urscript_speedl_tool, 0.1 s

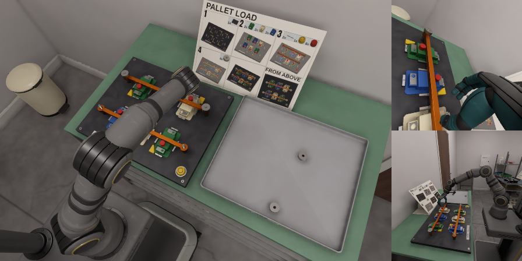R -102 747 523, 1 100 0, -24 0 97, 39, tips 13 13 104, 20 65 105, 5 65 105. Base. Camera 869, -6 90 44, 100 7 0

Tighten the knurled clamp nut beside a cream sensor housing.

speedl(in_tool([-0.116, -0.155, 0.040, -0.01, 0.03, -0.58]), a=5)
rq_move(129)
set_thumb([0.000, 0.000, 0.000])
set_index([0.000, 0.000, 0.000])
set_middle([0.000, 0.000, 0.000])
set_base([0.000, 0.000, 0.00])
